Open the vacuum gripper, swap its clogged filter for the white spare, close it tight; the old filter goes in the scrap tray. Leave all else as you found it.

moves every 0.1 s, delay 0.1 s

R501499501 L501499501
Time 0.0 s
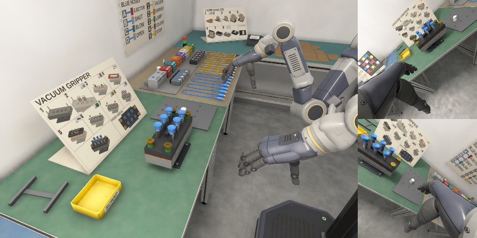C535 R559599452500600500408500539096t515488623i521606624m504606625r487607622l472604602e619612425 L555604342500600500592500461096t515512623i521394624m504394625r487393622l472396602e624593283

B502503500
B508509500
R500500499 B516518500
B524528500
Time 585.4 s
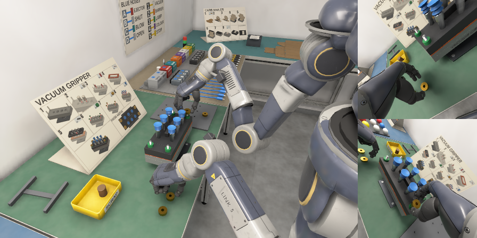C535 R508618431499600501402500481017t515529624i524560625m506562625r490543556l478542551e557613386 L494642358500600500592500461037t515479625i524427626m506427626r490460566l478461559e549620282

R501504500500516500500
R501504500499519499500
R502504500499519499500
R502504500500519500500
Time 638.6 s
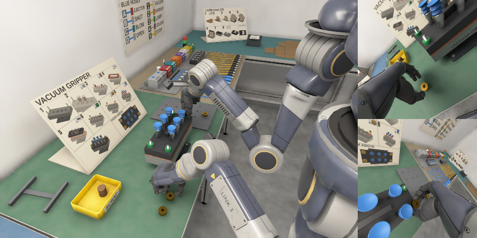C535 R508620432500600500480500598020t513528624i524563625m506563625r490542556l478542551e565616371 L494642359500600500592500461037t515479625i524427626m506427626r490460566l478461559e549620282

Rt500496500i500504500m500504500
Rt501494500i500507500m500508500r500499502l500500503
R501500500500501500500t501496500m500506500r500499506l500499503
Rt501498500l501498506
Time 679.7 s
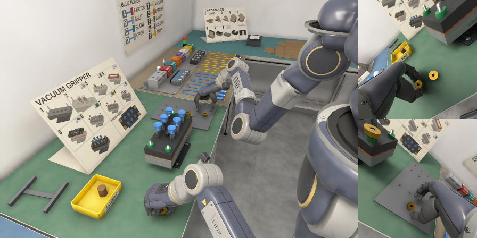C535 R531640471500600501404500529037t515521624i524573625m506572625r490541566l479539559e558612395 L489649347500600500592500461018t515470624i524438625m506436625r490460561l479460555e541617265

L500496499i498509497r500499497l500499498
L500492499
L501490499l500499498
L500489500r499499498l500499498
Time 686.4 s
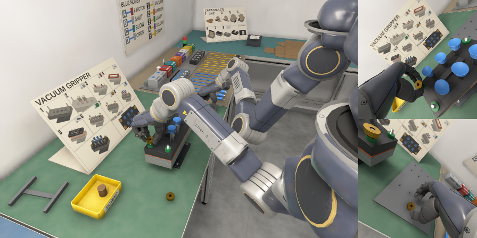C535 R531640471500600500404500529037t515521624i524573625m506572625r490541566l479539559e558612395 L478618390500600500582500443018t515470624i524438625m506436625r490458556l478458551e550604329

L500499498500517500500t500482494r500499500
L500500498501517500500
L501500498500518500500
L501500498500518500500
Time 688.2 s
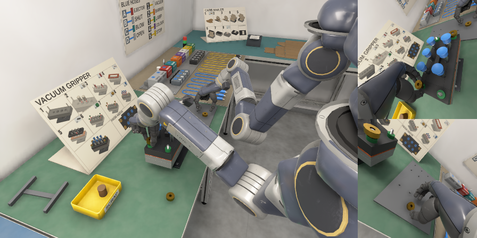C535 R531640471500600501404500529037t515521624i524573625m506572625r490541566l479539559e558612395 L477619390499600500545500411022t515472624i524436625m506434625r490457556l478458551e543604329

Lt500506500i499492500m500494500r500501502l501502502
Li500494500r500502506l501502506
Lr500500505l500501504
Lr500501503l500501502
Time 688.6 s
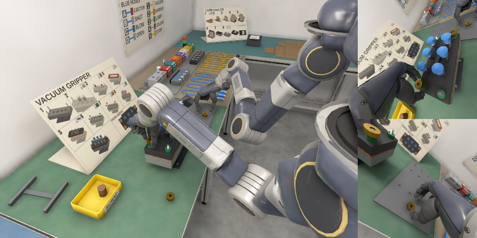C535 R531640471500600501404500529037t515521624i524573625m506572625r490541566l479539559e558612395 L477619390499600500545500411035t515478624i524428625m506428625r490459560l479460555e543604329

L501499499500496500500r500500502l500500502
L501500498500478499500r500500502
L501500498500459500500r500500502l500500502e521498501
L501499499500451500500r500500502l500500502
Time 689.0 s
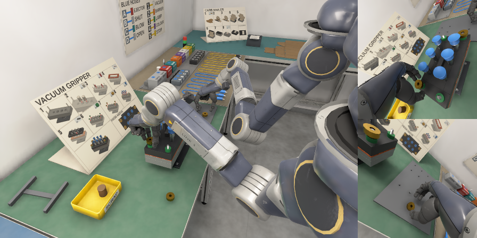C535 R531640471500600501404500529037t515521624i524573625m506572625r490541566l479539559e558612395 L477619389500600499565499424036t515478624i524428625m506428625r490459563l479460557e545605328

L501498500500449500500r500500502
L500499500500448501500r500500502
L500499499500448501500r500501501
L500498499499449501500
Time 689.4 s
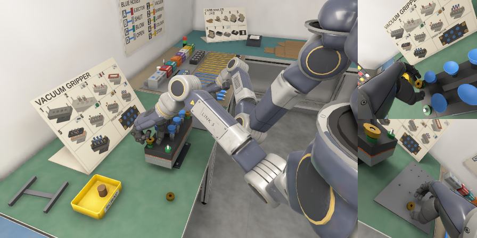C535 R531640472500600501404500529037t515521624i524573625m506572625r490541566l479539559e558612395 L478619390501600500600499491036t515478624i524428625m506428625r490459566l478461559e553600333

L500498499499453501500
L500498498500471501500
L500498498500490500500
hold
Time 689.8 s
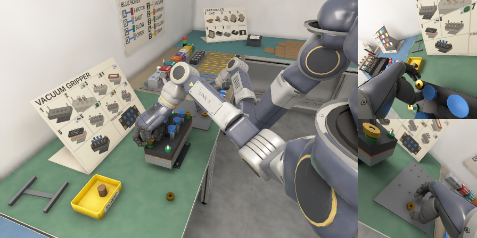C535 R531641472500600500404500529037t515521624i524573625m506572625r490541566l479539559e558612395 L477619390500600500589501545036t515478624i524428625m506428625r490460566l478461559e550590342

L501499499500500500500
L501500499
Lt500496500i500504500m500505500
Lt500495500i500505500
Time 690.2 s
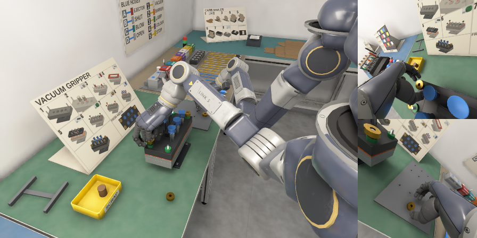C535 R531640471500600501404500529037t515521624i524573625m506572625r490541566l479539559e558612395 L477619390500600500589500545035t515478624i524428625m506428625r490460566l478461559e550590343

Li500505500m500505500
Lt500496500i500505500m500505500
Lt500496500i500505500m500505500
Lt500499500i500505500m500506500
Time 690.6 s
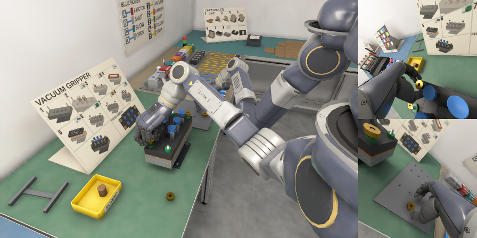C535 R531640471500600501404500529037t515521624i524573625m506572625r490541566l479539559e558612395 L477619390500600499589500545023t515473624i524435625m506435626r490460566l478461559e550590343

Lt500501500i500503500m500506500
Lt500493498i499503499m500503498
Lt501484496i498506498m500505497r500500497l501500498
Lt501481494i498507497m500506496
L501499499500503500500t501482495m500507497r500500497l501500497
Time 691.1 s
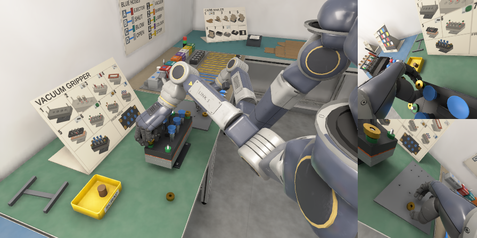C535 R531640471500600501404500529037t515521624i524573625m506572625r490541566l479539559e558612395 L477619390500600499589500545019t515472624i524437625m506437625r490460564l479460558e550590343

L501500498500522500500i499509497m500509496r500500497e509512490
L500500498500541499500t501483495l500500498
L501500498500549500500t501482494m499510496r500500497l500500498
L501500498501551500500t501481494i498510497l500500498
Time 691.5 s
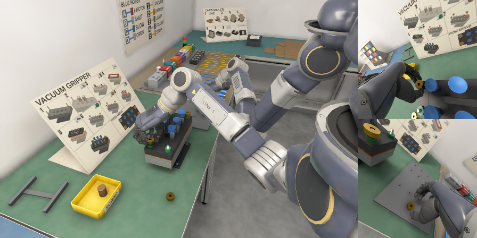C535 R531640471500600500404500529037t515521624i524573625m506572625r490541566l479539559e558612395 L477619390501600499600499505019t516471624i524437625m507437625r490460561l479460555e553595338

L501500499501552500500r500499497l500499498
L501500499500551500500l500499498
L501500499500551500500
L501500499500548500500r500499498l500499498e479500501
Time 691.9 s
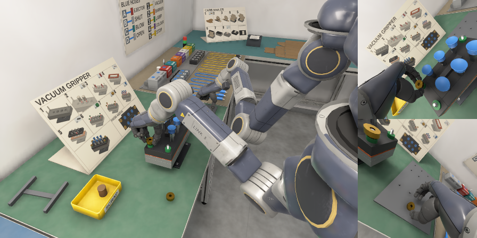C535 R531640471500600501404500529037t515521624i524573625m506572625r490541566l479539559e558612395 L477619390500600499574500433018t516470624i523436625m506437625r490459558l479459552e550604329

L501500498501530500500
hold
Lr499498499
hold
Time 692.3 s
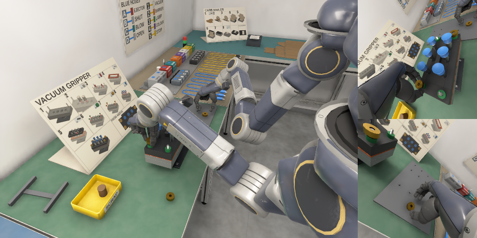C535 R531640472500600500404500529037t515521624i524573625m506572625r490541566l479539559e558612395 L477619390499600500546501411018t516470624i523437625m506437625r490458556l478459551e544604329

Lt500486496i499508498m500507497r500499500
Lt500495499i500503499m500503499r500501500
Lt500501500i500499500m500499500
Lt500502500i500498500m500498500r500501500
Lt500503500i500497500m500497500
L501500499t500504500i500496500m500496500
Lt500505500i500495500m500493500r500501504l500501503
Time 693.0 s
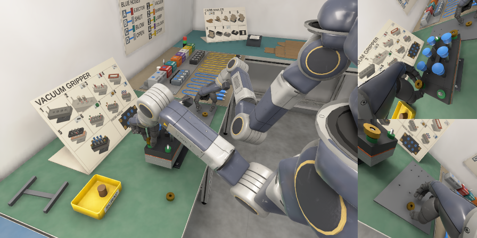C535 R531640471500600501404500529037t515521624i524573625m506572625r490541566l479539559e558612395 L477619390499600500546500411025t516473624i523433625m506434625r490459556l478458551e544604329

Li500496500
Lm501497500r500501507l501502506
Ll500501504
L501499499500497500500r500501503l500500503
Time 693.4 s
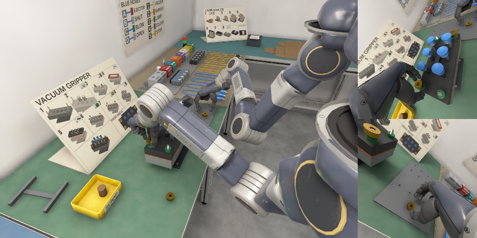C535 R531640471500600501404500529037t515521624i524573625m506572625r490541566l479539559e558612395 L477619390499600500546500411034t515478624i524429625m506428625r490460562l479461556e544604329

L501499499500479500500r500500502l500500502
L500500498500459500500r500500502l501500502
L501500499500450500500
L501499499500449500500
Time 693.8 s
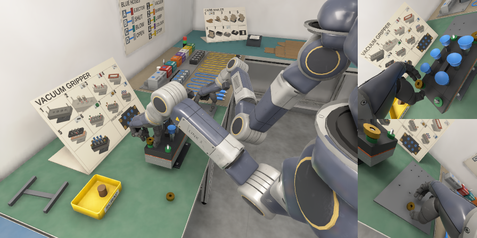C535 R531640471500600501404500529037t515521624i524573625m506572625r490541566l479539559e558612395 L477619389500600500578499437035t515478624i523428625m507428625r490460565l479461559e549604329

L500499500500449501500
L500499500499449501500e505476525
L500499499499448500500
L501499498500452500500
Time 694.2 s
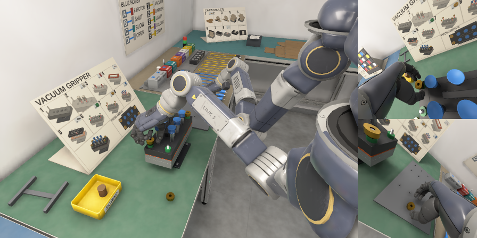C535 R531640471500600501404500529037t515521624i524573625m506572625r490541566l479539559e558612395 L477619390501600500599499510035t515478624i523428625m507428625r490460566l479461559e553597336

L500498498500471501500
L500498498499490501500
hold
hold
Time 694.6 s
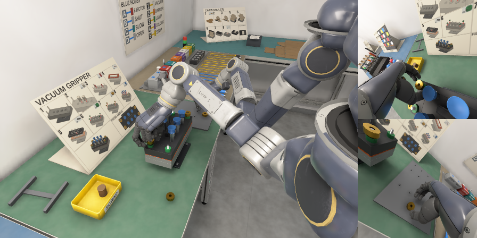C535 R531640472500600501404500529037t515521624i524573625m506572625r490541566l479539559e558612395 L477619390500600499589501546035t515478624i524428625m507428625r490460566l479461559e550589343

hold
hold
L501500500
L501500500
L501500499
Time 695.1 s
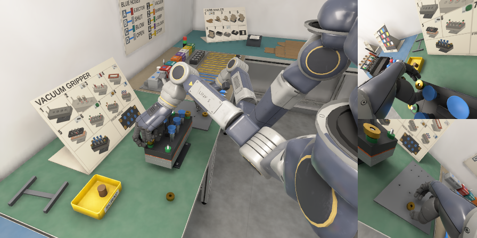C535 R531640471500600500404500529037t515521624i524573625m506572625r490541566l479539559e558612395 L477619390500600499589501545035t515478624i524428625m507428625r490460566l479461559e550589343

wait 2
Lt500496501i500505500m500505500
hold
Lt499496500i500505500m500505500
Lt499494500i500505500m500505500
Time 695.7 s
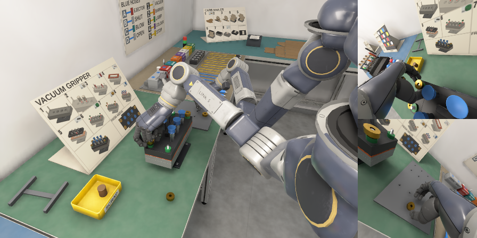C535 R531640471500600501404500529037t515521624i524573625m506572625r490541566l479539559e558612395 L477619390500600499589501545028t516475625i524432625m507432625r490460566l479461559e550589343

Li500505500m500505500
Lt500500499i500505500m500506500
Lt500497499i500501499m500501499
Lt501489497i499504498m500504498r500499499
Lt502481495i499507498m499506497r500500497l500500497
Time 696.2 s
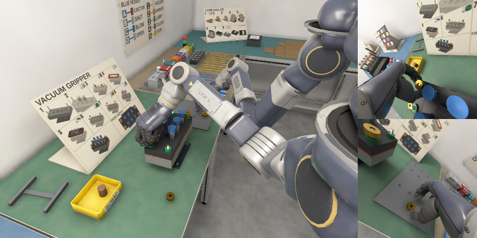C535 R531640471500600501404500529037t515521624i524573625m506572625r490541566l479539559e558612395 L477619390500600499589500545021t515473624i524436625m507437626r490460566l479461559e550589343

Lt502478493i499510497m499509496
L500499499501512500500r500500497
L500500498501532499500t502480494r500500497l500500498
L500500498500546500500i498510497l501499498e511525476
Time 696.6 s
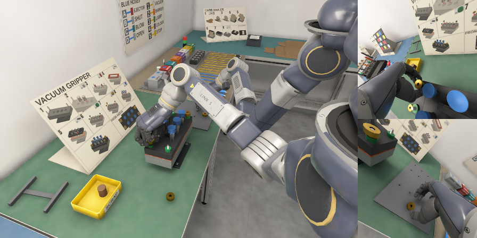C535 R531640472500600500404500529037t515521624i524573625m506572625r490541566l479539559e558612395 L477619390500600500595500532018t515470624i524437625m506437625r490460562l479460556e551591342

L500500499500551500500r500500497l501499498
L501500499500551500500l500499498
L501500499500551500500r500499497l500500498
L501500499500551500500
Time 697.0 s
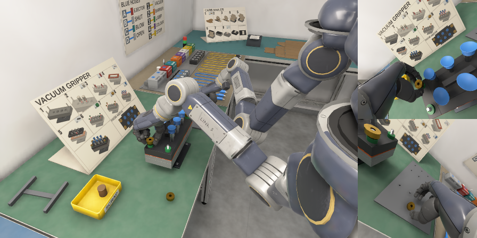C535 R531640471500600501404500529037t515521624i524573625m506572625r490541566l479539559e558612395 L477619390500600499590499457018t515470624i524436625m506437625r490460559l479459553e553601332

L501500499501551500500l500499498
L501500500501540500500
L502500500501520500500r499499499
hold
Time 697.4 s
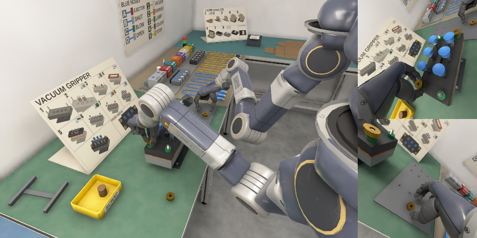C535 R531640471500600501404500529037t515521624i524573625m506572625r490541566l479539559e558612395 L477619390500600500547500412018t515470624i524436625m506438625r490459557l479458551e545604329

hold
Lt501485496i499508498m500506498r500499499
Lt500495499i500503499m500502499r500499500
Lt500501500i500499500m500499500r500501500
L502500499t500502500i500498500m500498500r500501500
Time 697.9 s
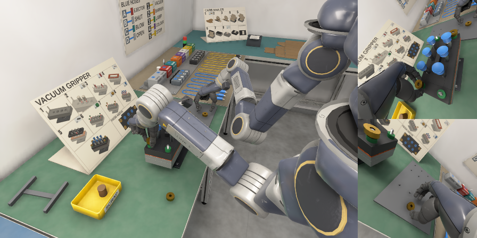C535 R531640471500600501404500529037t515521624i524573625m506572625r490541566l479539559e558612395 L477619390500600500545500411019t515471624i524436625m506437625r490458556l478458551e544604329

Lt500503500i500497500m500497500
Lt500504500i500496500m500496500
Lt500506500i500494500m500493500r500500502l500502504
Lr500500505l500501503
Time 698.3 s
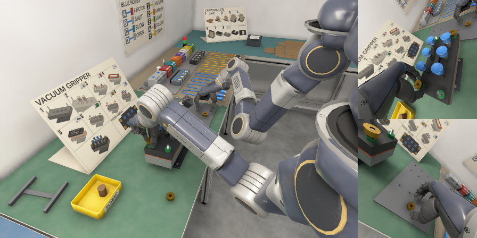C535 R531640472500600500404500529037t515521624i524573625m506572625r490541566l479539559e558612395 L478620390500600500545500411026t515474625i524433625m506434625r490459556l478458551e544604329

Lr500501504l500500504
Ll501501504
L500499499500496500500m501500500r500500502e504498503
L500499499500478500500r500500502l501501503
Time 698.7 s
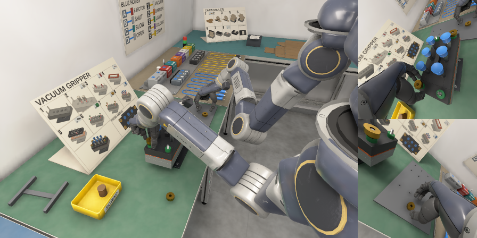C535 R531640471500600501404500529037t515521624i524573625m506572625r490541566l479539559e558612395 L478620390500600500545500411036t515479625i524428625m506428625r490460561l478460556e544604329

L501499499500459500500r500500502l500500502
L501499499500450501500r500500502l500500502
L501499499500449501500r500500502
L501499499500449500500r500500502
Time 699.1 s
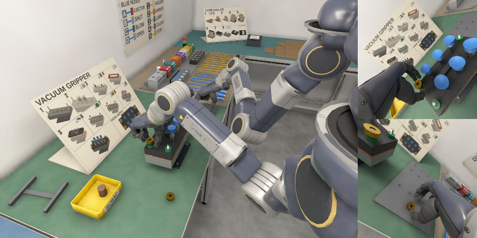C535 R531640471500600501404500529037t515521624i524573625m506572625r490541566l479539559e558612395 L477620390500600500584500445036t515479625i524428625m507428625r490460564l479461559e551603330

L500499499499448500500r500500502
L500498499499448501500e497470529
L500498499499452501500
L500498499500471501500
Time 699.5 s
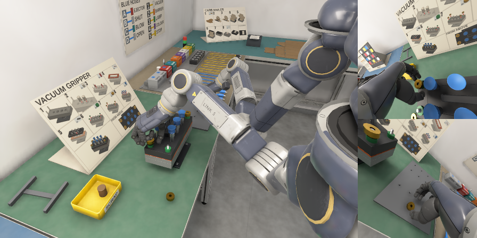C535 R531640472500600501404500529037t515521624i524573625m506572625r490541566l479539559e558612395 L477620390500600500598500521036t515479625i524428625m507428625r490460566l479461560e553594339

L499498498500490501500
hold
L501499498
hold
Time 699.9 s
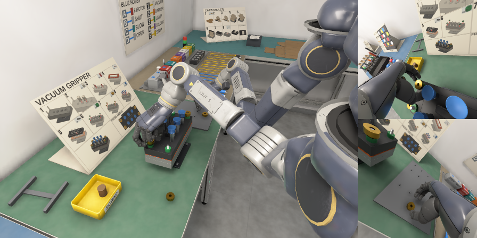C535 R531640471500600501404500529037t515521624i524573625m506572625r490541566l479539559e558612395 L477619390499600500589501546036t515479625i524428625m507428625r490460566l479461560e551589343

hold
Lt500494500i500505500m500505500
hold
Lt500495500i500505500m500505500
Lt500495500i500505500m500505500
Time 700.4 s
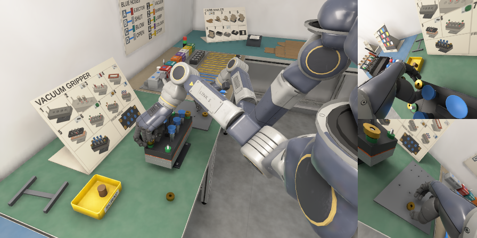C535 R531640471500600500404500529037t515521624i524573625m506572625r490541566l479539559e558612395 L477619390500600500589501545026t515474625i524432625m507432625r490460566l479461560e551589343

Lt500495500i500505500m500505500
Lt501500500i500506500m500505500
Lt501496499i499502499m500501499
Lt501488497i499505498m499504498r500500498l500500498
Lt502480494i498508497m499507497r500500497
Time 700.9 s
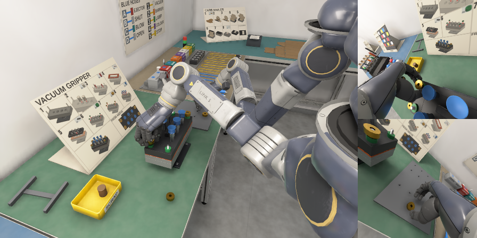C535 R531640471500600501404500529037t515521624i524573625m506572625r490541566l479539559e558612395 L477619390499600500589501545021t515473625i524437626m507437625r490460566l479461560e551589343

Lt502479493i499510497m499508497r500500497l501500497
L500500498500512499500i498511497m500509497r500500497
L500500498500532499500r500500497l501499497
L501500499500546500500r500500497
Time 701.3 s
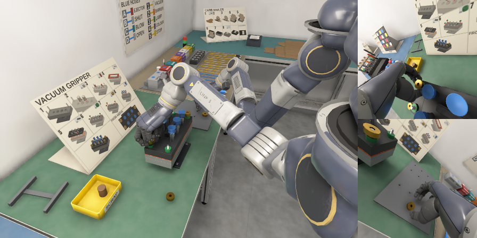C535 R531640472500600500404500529037t515521624i524573625m506572625r490541566l479539559e558612395 L477619390500600499592500539018t514470624i524437625m506437625r490460563l479461557e552590342

L501500499500551500500r500500497l500500498e506524477
L501500499500552500500r500499497l500500498
L501501499501551500500
L501501499501551500500r500499498l500499498
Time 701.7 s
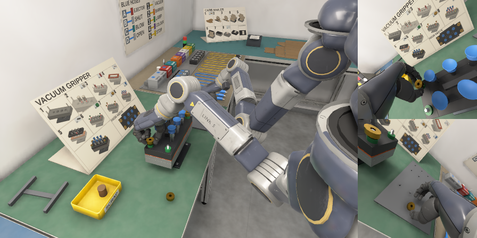C535 R531640471500600501404500529037t515521624i524573625m506572625r490541566l479539559e558612395 L477619390500600499594500466018t515470624i523436626m506437625r490460559l479460554e554601332

L501501499500551500500
L501500499500540500500e481498503
L502500499500519500500t501481494r499499499l500499499
L502500500500505499500
